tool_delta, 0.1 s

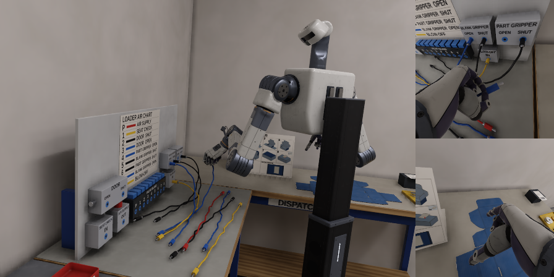R 673 345 2009, -23 93 28, 78 0 63, 72, tips 15 -12 123, 15 105 124, 6 43 74, -10 40 66, -22 39 60. L 43 422 1710, -7 93 37, 92 -9 39, 0, tips 18 -38 106, 19 -51 107, 7 -45 63, -10 -43 56, -22 -42 51. Base. Camera 574, 1 16 99, 100 -7 0

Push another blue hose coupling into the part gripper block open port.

R500500500500500500499t500500500i500500501m500500500r500500500l500500500 L533492493506503465501t503477483i505521483m500500501r500501500l500500500 B500500500
